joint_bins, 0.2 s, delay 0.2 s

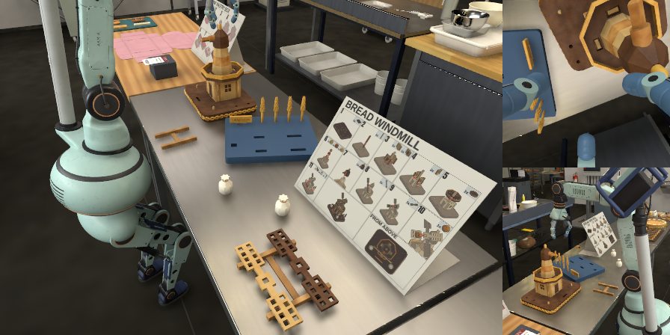R joints 18 -4 80 5 88 -33, 396 -104 357, 11 -1 -99, 95 28 11, 72, tips 0 -44 147, 38 22 147, -38 22 147. Torso joints 230. Base. Camera -431 -1072 690, 56 55 -61, 70 -71 0

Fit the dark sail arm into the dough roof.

157 126 142 133 122 109 130 128 128 128 128 128 128 128 128 128 128 128 128 128
